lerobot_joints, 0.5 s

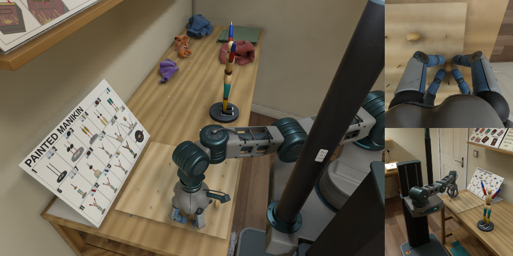R joints 18 -135 91 2 -28 86 11, -65 414 30, -3 0 -100, -69 72 2, 32, tips 0 -25 157, 25 0 157, 0 25 158, -26 0 158. Torso joints 597. Base. Camera -431 306 758, 70 20 -68, 27 -96 0
{"j1.pos": 17.9, "j2.pos": -134.8, "j3.pos": 91.0, "j4.pos": 1.6, "j5.pos": -27.8, "j6.pos": 86.5, "j7.pos": 10.6, "grip.pos": 20, "thumb_x.pos": 0.0, "thumb_y.pos": -25.5, "thumb_z.pos": 157.4, "index_x.pos": 25.3, "index_y.pos": 0.0, "index_z.pos": 157.1, "middle_x.pos": 0.0, "middle_y.pos": 25.4, "middle_z.pos": 157.6, "ring_x.pos": -25.9, "ring_y.pos": 0.0, "ring_z.pos": 157.8, "t1.pos": 597.5, "forward.pos": 0.0, "left.pos": 0.0, "turn_left.pos": 0.0}

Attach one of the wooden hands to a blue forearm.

{"j1.pos": 18.5, "j2.pos": -135.0, "j3.pos": 91.2, "j4.pos": 1.3, "j5.pos": -28.1, "j6.pos": 86.5, "j7.pos": 10.6, "grip.pos": 16, "thumb_x.pos": 0.0, "thumb_y.pos": -20.7, "thumb_z.pos": 157.1, "index_x.pos": 20.0, "index_y.pos": 0.0, "index_z.pos": 157.1, "middle_x.pos": 0.0, "middle_y.pos": 19.9, "middle_z.pos": 156.9, "ring_x.pos": -19.2, "ring_y.pos": 0.0, "ring_z.pos": 157.0, "t1.pos": 597.5, "forward.pos": -0.1, "left.pos": 0.0, "turn_left.pos": 0.0}
